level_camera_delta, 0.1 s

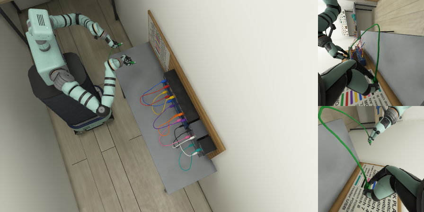R -166 1478 877, 70 71 4, -5 0 100, 3, tips 13 28 104, 13 51 105, 6 38 52. L -278 1548 1070, 66 69 29, -41 0 91, 4, tips 13 -27 104, 13 -50 106, 6 -38 53. Base. Camera 2576, 2 94 35, 100 -2 0

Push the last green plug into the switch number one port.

R500500500500500500497t501511496i502488496m500500500 L500500500500500500496t502489497i502512496m500500500 B500500500
